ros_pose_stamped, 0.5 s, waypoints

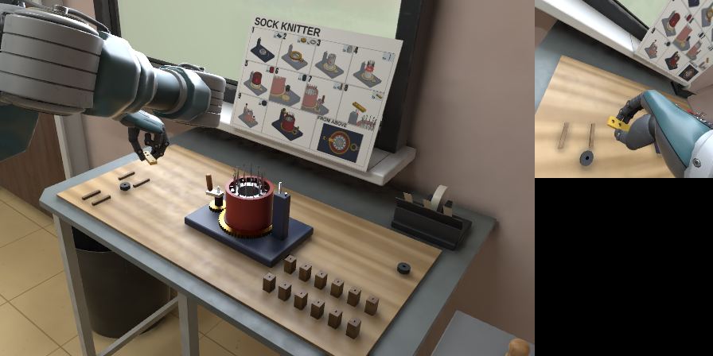R 532 123 103, 0 0 -100, 81 -58 0, 13, tips 15 31 124, 24 58 126, 7 59 125, -10 42 56, -22 42 51. Base. Camera -298 -619 636, 79 39 -48, 46 -89 4
pose: {position: {x: 0.5325, y: 0.1233, z: 0.1030}, orientation: {x: -0.890, y: -0.456, z: 0.000, w: 0.002}}
gripper: {position: 0.0128}
thumb: {thumb_x: 0.0148, thumb_y: 0.0306, thumb_z: 0.1243}
index: {index_x: 0.0238, index_y: 0.0577, index_z: 0.1258}
middle: {middle_x: 0.0069, middle_y: 0.0593, middle_z: 0.1250}
ring: {ring_x: -0.0103, ring_y: 0.0423, ring_z: 0.0560}
little: {little_x: -0.0218, little_y: 0.0416, little_z: 0.0511}
base: {forward: 0.0000, left: 0.0000, turn_left: 0.000}

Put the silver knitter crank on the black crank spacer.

pose: {position: {x: 0.5198, y: 0.0350, z: 0.1357}, orientation: {x: -0.986, y: -0.168, z: 0.002, w: 0.003}}
gripper: {position: 0.0000}
thumb: {thumb_x: 0.0168, thumb_y: 0.0493, thumb_z: 0.1183}
index: {index_x: 0.0218, index_y: 0.0473, index_z: 0.1222}
middle: {middle_x: 0.0056, middle_y: 0.0513, middle_z: 0.1216}
ring: {ring_x: -0.0106, ring_y: 0.0426, ring_z: 0.0557}
little: {little_x: -0.0214, little_y: 0.0416, little_z: 0.0511}
base: {forward: 0.0000, left: -0.0001, turn_left: 0.000}
